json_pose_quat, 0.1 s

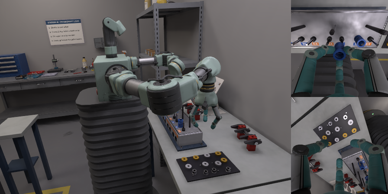R 390 -396 234, 0 0 -100, -50 87 0, 59, tips 0 -38 146, 32 19 146, -32 19 146. L 375 -68 186, 0 1 -100, 49 -87 -1, 23, tips 0 19 146, 17 -11 145, -16 -10 145. Base. Camera 34 -1056 625, 15 93 -34, 98 -18 -6
{"right": {"position": [0.390, -0.396, 0.234], "rotation": [0.001, -0.257, 0.966, 0.001], "gripper": 0.059, "thumb": [0.000, -0.038, 0.146], "index": [0.032, 0.019, 0.146], "middle": [-0.032, 0.019, 0.146]}, "left": {"position": [0.375, -0.068, 0.186], "rotation": [0.007, -0.967, -0.255, 0.000], "gripper": 0.023, "thumb": [0.000, 0.019, 0.146], "index": [0.017, -0.011, 0.145], "middle": [-0.016, -0.010, 0.145]}, "base": [0.000, 0.000, 0.000]}

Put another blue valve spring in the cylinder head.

{"right": {"position": [0.390, -0.396, 0.235], "index": [0.033, 0.019, 0.147]}, "left": {"position": [0.377, -0.076, 0.185], "rotation": [0.001, -0.967, -0.257, -0.002], "gripper": 0.008, "thumb": [0.000, 0.004, 0.139], "index": [0.000, 0.003, 0.134], "middle": [0.001, 0.002, 0.135]}}
